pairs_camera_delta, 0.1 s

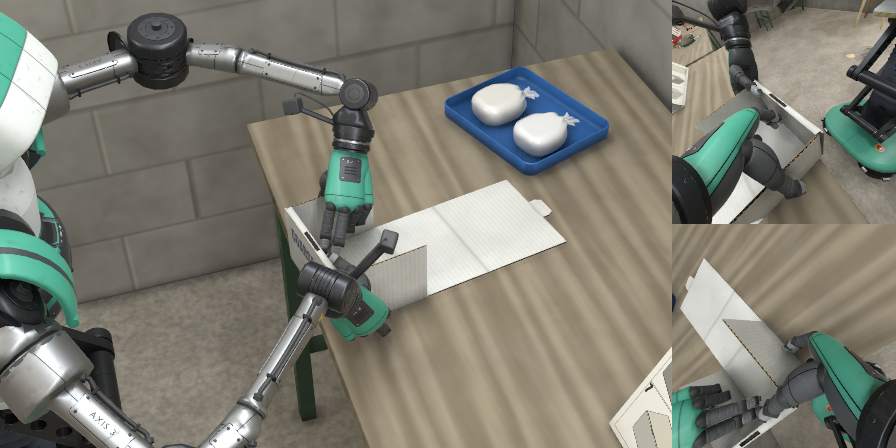R 32 97 1688, -17 -26 95, 63 71 31, 96, tips 19 -13 122, 23 98 126, 6 107 125, -10 40 66, -21 39 60. L -19 9 1782, -25 71 66, -8 -69 72, 96, tips 15 8 122, 24 -106 124, 6 -105 125, -10 -40 66, -21 -39 59. Base. Camera 1253, -5 -75 -66

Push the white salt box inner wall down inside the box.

R: position x=-2 y=+1 z=+4 rotation rx=+0.1 ry=-0.6 rz=-0.3 grip=-11 thumb thumb_x=-5 thumb_y=+5 thumb_z=+1 index index_x=-1 index_y=-5 index_z=+1 middle middle_x=+0 middle_y=+0 middle_z=+0 ring ring_x=+0 ring_y=+0 ring_z=-1 little little_x=-1 little_y=+0 little_z=-1 | L: position x=+0 y=+2 z=+0 rotation rx=+0.1 ry=+0.2 rz=+0.6 grip=-1 thumb thumb_x=-3 thumb_y=-1 thumb_z=+0 index index_x=+1 index_y=+4 index_z=+1 middle middle_x=+0 middle_y=+0 middle_z=+0 ring ring_x=+0 ring_y=+0 ring_z=+0 little little_x=+0 little_y=+0 little_z=+0 | base forward=+0 left=+0 turn_left=+0.0
